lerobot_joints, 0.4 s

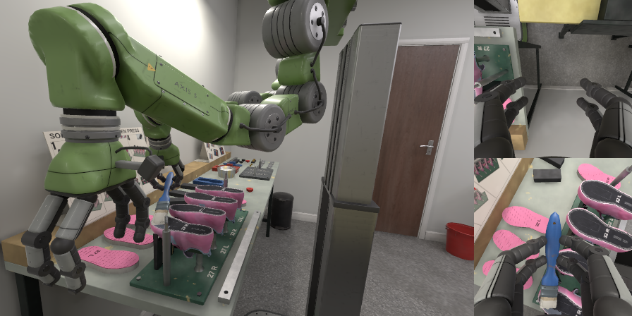R joints -55 30 41 20 30 -138 -102, 435 153 1002, 13 -45 -89, -91 -41 8, 17, tips 18 -16 146, 18 17 146, -18 12 146, -18 -18 145. L joints 58 -18 75 56 61 -149 -87, 298 540 1035, 0 0 -100, 0 100 0, 84, tips 18 50 146, 18 -50 146, -18 -51 146, -18 50 146. Torso joints 836. Base. Camera 67 752 1219, 23 -95 -18, -97 -25 5
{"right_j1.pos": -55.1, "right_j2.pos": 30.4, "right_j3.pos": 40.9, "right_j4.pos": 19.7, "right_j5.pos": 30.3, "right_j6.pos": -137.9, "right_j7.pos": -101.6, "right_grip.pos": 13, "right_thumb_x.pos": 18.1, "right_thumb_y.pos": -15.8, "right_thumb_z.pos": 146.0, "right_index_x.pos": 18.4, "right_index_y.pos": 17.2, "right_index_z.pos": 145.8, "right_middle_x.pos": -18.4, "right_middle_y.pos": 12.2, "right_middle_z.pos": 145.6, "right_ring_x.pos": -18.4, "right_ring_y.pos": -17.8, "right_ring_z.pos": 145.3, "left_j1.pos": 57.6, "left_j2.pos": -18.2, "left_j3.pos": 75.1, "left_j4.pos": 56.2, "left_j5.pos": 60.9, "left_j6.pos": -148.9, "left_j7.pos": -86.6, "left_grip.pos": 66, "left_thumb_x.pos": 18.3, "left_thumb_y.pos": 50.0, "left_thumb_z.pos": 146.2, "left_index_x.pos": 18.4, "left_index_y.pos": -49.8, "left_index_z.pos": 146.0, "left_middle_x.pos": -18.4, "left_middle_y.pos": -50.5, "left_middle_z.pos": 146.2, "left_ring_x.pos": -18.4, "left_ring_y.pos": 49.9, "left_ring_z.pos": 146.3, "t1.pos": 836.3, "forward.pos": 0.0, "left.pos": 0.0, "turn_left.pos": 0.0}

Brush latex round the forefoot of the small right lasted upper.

{"right_j1.pos": -53.4, "right_j2.pos": 27.6, "right_j3.pos": 43.1, "right_j4.pos": 21.2, "right_j5.pos": 29.9, "right_j6.pos": -138.5, "right_j7.pos": -103.1, "right_grip.pos": 2, "right_thumb_x.pos": 18.6, "right_thumb_y.pos": 11.7, "right_thumb_z.pos": 131.3, "right_index_x.pos": 19.4, "right_index_y.pos": -21.6, "right_index_z.pos": 122.7, "right_middle_x.pos": -17.4, "right_middle_y.pos": -25.8, "right_middle_z.pos": 120.8, "right_ring_x.pos": -17.4, "right_ring_y.pos": 18.0, "right_ring_z.pos": 126.3, "left_j1.pos": 57.6, "left_j2.pos": -18.2, "left_j3.pos": 75.1, "left_j4.pos": 56.2, "left_j5.pos": 61.0, "left_j6.pos": -148.9, "left_j7.pos": -86.5, "left_grip.pos": 66, "left_thumb_x.pos": 18.3, "left_thumb_y.pos": 50.1, "left_thumb_z.pos": 146.2, "left_index_x.pos": 18.4, "left_index_y.pos": -50.6, "left_index_z.pos": 145.9, "left_middle_x.pos": -18.4, "left_middle_y.pos": -50.4, "left_middle_z.pos": 146.3, "left_ring_x.pos": -18.4, "left_ring_y.pos": 50.6, "left_ring_z.pos": 146.4, "t1.pos": 836.2, "forward.pos": 0.0, "left.pos": -0.1, "turn_left.pos": 0.0}
